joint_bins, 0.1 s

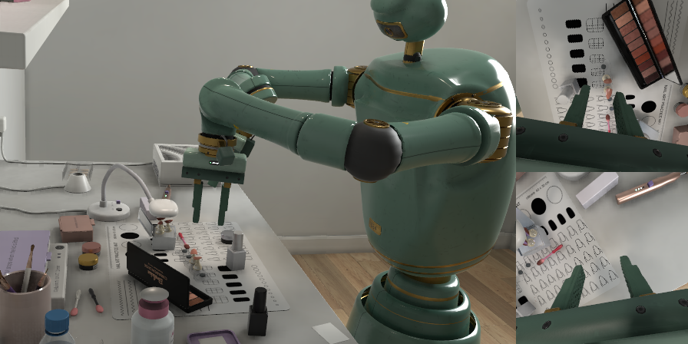R joints 102 24 -86 110 -155 122 61, 536 -84 853, 33 -12 -94, -33 -94 0, 51. L joints 104 29 -85 86 -137 118 91, 600 162 855, 4 7 -100, 96 -26 2, 34. Torso joints 178. Camera 824 1130 1243, -29 -91 -28, -96 27 10

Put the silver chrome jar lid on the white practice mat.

134 121 124 116 142 128 151 119 135 136 123 141 127 128 114 91 127
